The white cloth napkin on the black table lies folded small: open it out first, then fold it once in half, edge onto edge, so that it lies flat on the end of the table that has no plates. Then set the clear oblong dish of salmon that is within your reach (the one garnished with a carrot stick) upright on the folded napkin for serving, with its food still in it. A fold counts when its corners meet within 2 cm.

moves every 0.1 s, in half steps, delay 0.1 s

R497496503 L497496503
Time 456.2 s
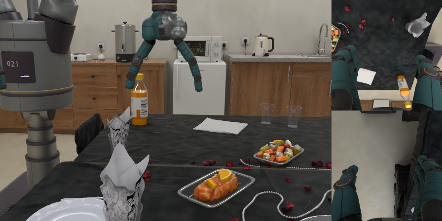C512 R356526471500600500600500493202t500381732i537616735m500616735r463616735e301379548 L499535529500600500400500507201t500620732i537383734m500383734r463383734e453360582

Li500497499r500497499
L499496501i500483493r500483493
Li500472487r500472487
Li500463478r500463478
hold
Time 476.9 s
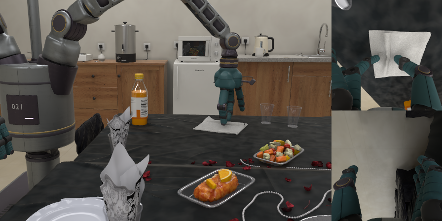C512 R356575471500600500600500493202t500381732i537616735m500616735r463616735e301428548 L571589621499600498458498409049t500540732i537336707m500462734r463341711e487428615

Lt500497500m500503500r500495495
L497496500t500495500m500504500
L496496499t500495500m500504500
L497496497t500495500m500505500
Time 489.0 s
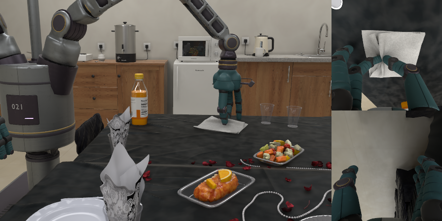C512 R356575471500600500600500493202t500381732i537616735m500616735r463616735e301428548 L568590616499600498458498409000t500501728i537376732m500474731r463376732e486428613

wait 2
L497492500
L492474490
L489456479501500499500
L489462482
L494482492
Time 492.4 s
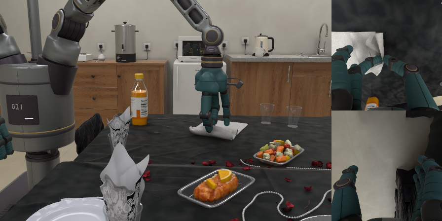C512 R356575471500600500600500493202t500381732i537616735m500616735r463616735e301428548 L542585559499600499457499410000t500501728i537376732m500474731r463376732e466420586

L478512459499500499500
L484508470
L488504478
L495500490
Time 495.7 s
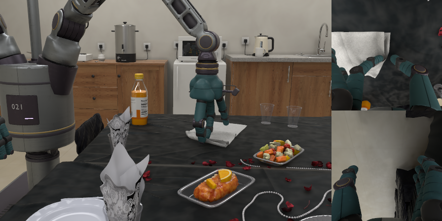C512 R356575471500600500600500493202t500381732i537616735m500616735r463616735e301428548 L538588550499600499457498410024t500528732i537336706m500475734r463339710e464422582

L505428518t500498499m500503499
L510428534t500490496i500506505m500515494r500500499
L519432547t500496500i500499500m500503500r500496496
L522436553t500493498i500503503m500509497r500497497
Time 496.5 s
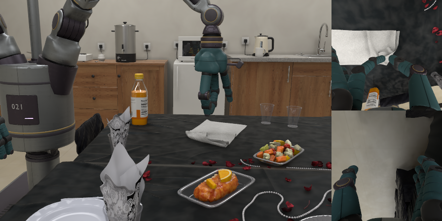C512 R356575471500600500600500493202t500381732i537616735m500616735r463616735e301428548 L543564562500600498457498410010t500521731i537336707m500483733r463341711e460407593

Lt500503502i500499498m500494503
Lr500494494
L497496503500498500500t500504501m500494502r500495496
L499498504500492500500t500508500m500491500r500496496
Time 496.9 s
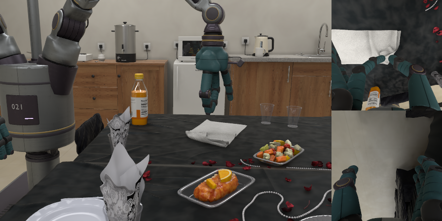C512 R356575471500600500600500493202t500381732i537616735m500616735r463616735e301428548 L544564563499600498457498410011t500521732i537337707m500482734r463339710e461407593

L503504506500484500500t500513500i500499500m500487500r500494494
L508510510500474500500t500517500m500484500r500496496
L511514515500466500500m500488500r500495495
L511514515500462500500r500494494
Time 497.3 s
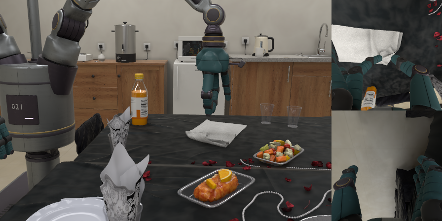C512 R356575471500600500600500493202t500381732i537616735m500616735r463616735e301428548 L545565564499600499468498405035t500533732i537335706m500469735r463340710e461409592

L511514515499462499500
L512514514500464497500
L512514516501464499500r500494494
L512514514501462499500
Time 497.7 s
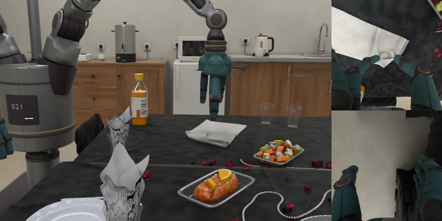C512 R356575471500600500600500493202t500381732i537616735m500616735r463616735e301428548 L548569567499600498496498400049t500540732i537336706m500462735r463340710e462412590

L512514514499462499500
L509516514499464499500
L512514516501462499500
L511514515501462499500
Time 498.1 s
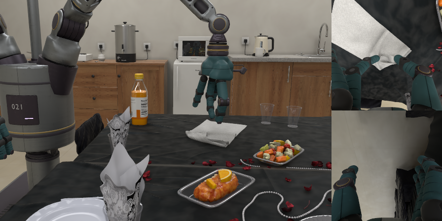C512 R356575471500600500600500493202t500381732i537616735m500616735r463616735e301428548 L550573569500600498524498403050t500540732i537336706m500462735r463340710e464416587

L512514514501464499500
L513514515500464497500
L512516514499462499500
L509516514500462497500
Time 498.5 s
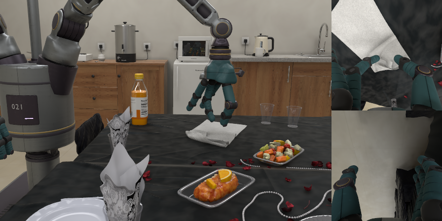C512 R356575471500600500600500493202t500381732i537616735m500616735r463616735e301428548 L554578572500600499554499416050t500541732i537336706m500462735r463340710e466422583

L508518512501464499500
L505528507500476500500
L505540507
L493540496500498497500
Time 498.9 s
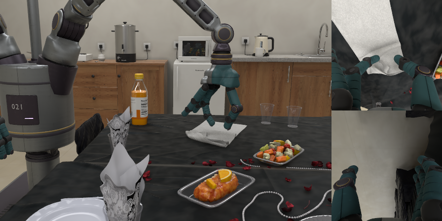C512 R356575471500600500600500493202t500381732i537616735m500616735r463616735e301428548 L556583574500600499571499430050t500541732i537336706m500462735r463340710e468428581

L479528484500500497500
L465510470
L457500461
L454492455
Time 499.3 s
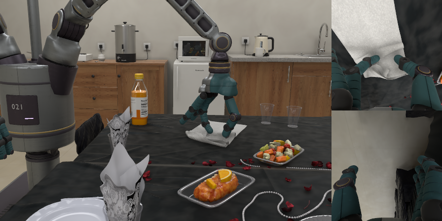C512 R356575471500600500600500493202t500381732i537616735m500616735r463616735e301428548 L552589571501600499571499430050t500540732i537336706m500462735r463340710e467429579

L456490457
L457490458
L457490458e476494481
L457490458
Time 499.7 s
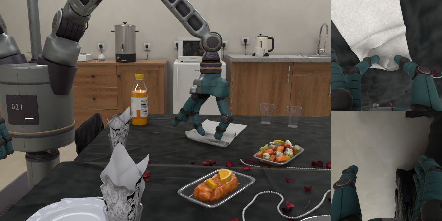C512 R356575471500600500600500493202t500381732i537616735m500616735r463616735e301428548 L543589562501600499571498430050t500540732i537336706m500462734r463340710e460425574

L454492458
L454496458
L456498457
L456498460
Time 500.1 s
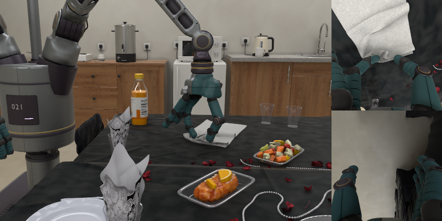C512 R356575471500600500600500493202t500381732i537616735m500616735r463616735e301428548 L534588553502600499571498430050t500541732i537336706m500462734r463340710e454422571

L456498460
L454498458
L456498457
L457492461
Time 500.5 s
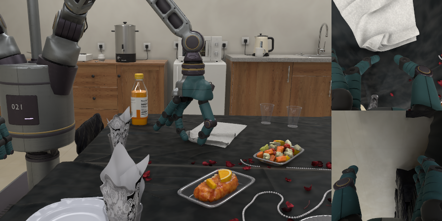C512 R356575471500600500600500493202t500381732i537616735m500616735r463616735e301428548 L525588543501600499571498430050t500541732i537336706m500462734r463340710e448421566

L463484466
L481456480
L500430497
L524420522
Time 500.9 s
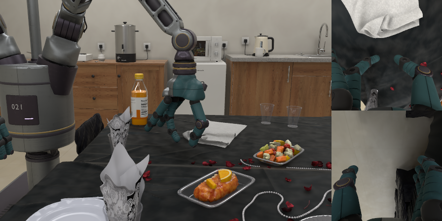C512 R356575471500600500600500493202t500381732i537616735m500616735r463616735e301428548 L518585536502600499571498430050t500540732i537336706m500462734r463340710e441418564

L544428540
L564440558
L574448570
L577450576
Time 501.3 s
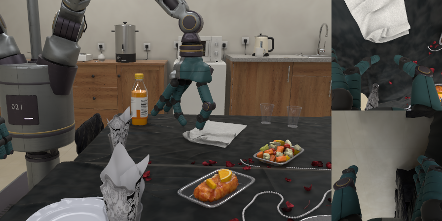C512 R356575471500600500600500493202t500381732i537616735m500616735r463616735e301428548 L526571543502600499571498430050t500541732i537336706m500462734r463340710e442412570

L576452574
L562458562
L545470546
L524482524
